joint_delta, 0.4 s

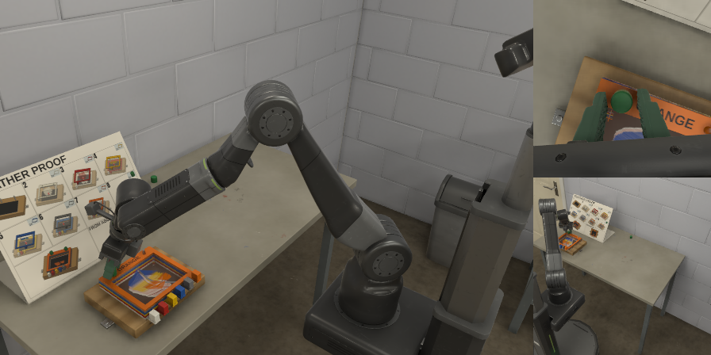R joints -42 46 78 -9 38 25, 581 356 79, 30 14 -94, 40 -92 0, 31. Torso joints 455. Base. Camera -179 876 863, 47 -72 -51, -82 -57 6

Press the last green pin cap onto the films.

R500493502500505500501
